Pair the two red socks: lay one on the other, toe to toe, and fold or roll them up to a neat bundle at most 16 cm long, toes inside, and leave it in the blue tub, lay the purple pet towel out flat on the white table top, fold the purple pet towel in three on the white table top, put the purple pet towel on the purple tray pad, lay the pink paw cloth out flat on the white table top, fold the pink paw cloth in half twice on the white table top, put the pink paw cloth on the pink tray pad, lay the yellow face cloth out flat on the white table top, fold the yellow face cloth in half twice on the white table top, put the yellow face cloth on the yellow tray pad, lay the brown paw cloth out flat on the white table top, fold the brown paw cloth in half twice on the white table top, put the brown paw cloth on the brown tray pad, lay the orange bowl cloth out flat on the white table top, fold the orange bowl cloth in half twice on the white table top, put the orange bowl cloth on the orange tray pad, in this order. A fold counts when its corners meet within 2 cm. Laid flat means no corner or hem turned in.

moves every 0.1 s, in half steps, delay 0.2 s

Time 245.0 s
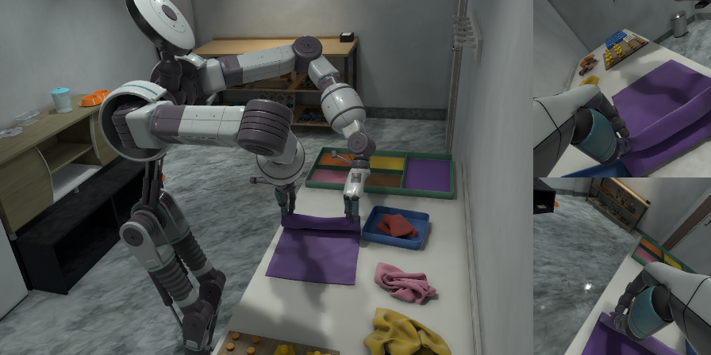C527 R502730630500600501525499597000t522551651i530571654m506567652e491603516 L560729616500600499524501597000t522451652i529431655m506433653e532610723

R491524459 L493524459
R491530461 L494530463
R493534469 L494534467
R494538477 L496536474
R495540483 L497538482
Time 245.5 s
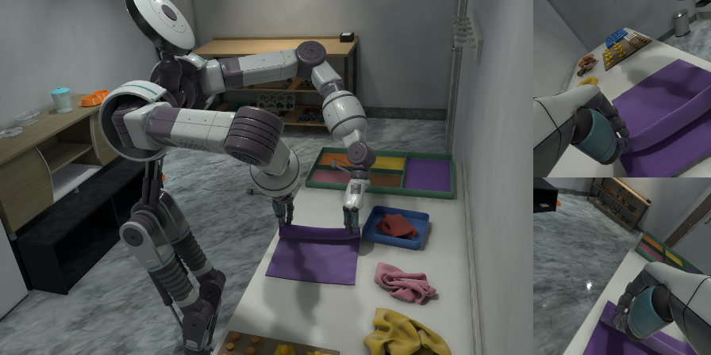C527 R499735620500600500525500597000t522551651i530571654m506567652e486606508 L558735605499600499524502597000t522451652i529431655m506433653e534615713

R498538486 L496540489
R498534490 L496534490
R497526494 L499526494
R498514498 L500514498
hold
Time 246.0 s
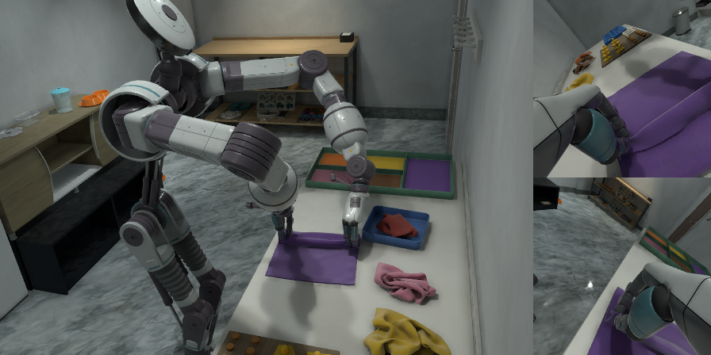C527 R498745616500600500525500597000t522551651i530571654m506567652e484614506 L557745601500600498524502597000t522451652i529431655m506433653e535621708

hold
hold
hold
hold
L502502502
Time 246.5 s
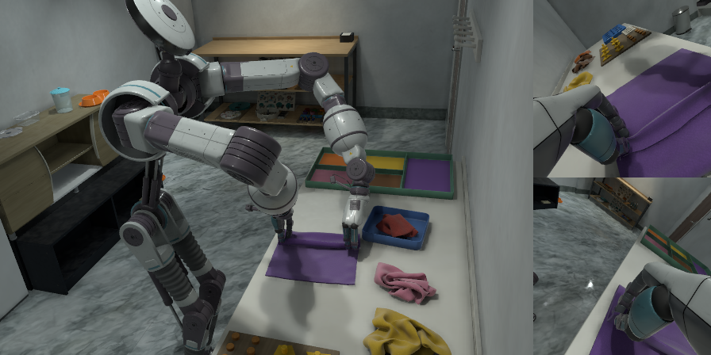C527 R498746616500600500525500597000t522551651i530571654m506567652e484615506 L557746601500600498524502597000t522451652i529431655m506433653e535622708

R500502500
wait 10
R501496504 L500494502
R501488508 L503488504
R504480513 L503480508
R505476519 L502476512
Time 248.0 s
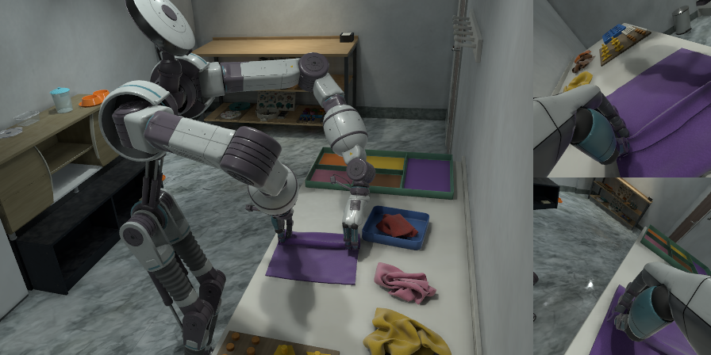C527 R498745616500600500525500597000t522551651i530571654m506567652e485614506 L557745601500600498524502597000t522451652i529431655m506433653e535621709

R506474523 L504476513
R504476526 L504478513
R504480526 L502480514
R507482527 L505480515
R507486531 L505486519
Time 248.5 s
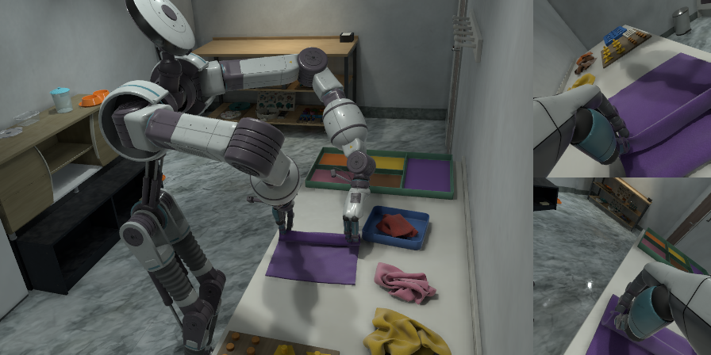C527 R499739622500600500525500597000t522551651i530571654m506567652e488610510 L558739604500600498524502597000t522451652i529431655m506433653e534616713

R508490535 L506490521
R507494531 L503494518
R505496519 L502498512
R500508498 L500510498
R495520481 L495518485
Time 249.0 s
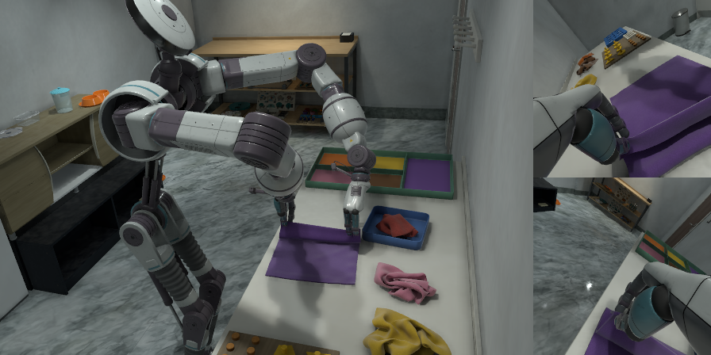C527 R501736629500600500525500597000t522551651i530571654m506567652e492609515 L559736608500600498524502597000t522451652i529431655m506433653e534615716

R493528471 L494526477
R493528471 L496530476
R496526476 L497528480
R497526484 L498524486
R498522488 L499520492
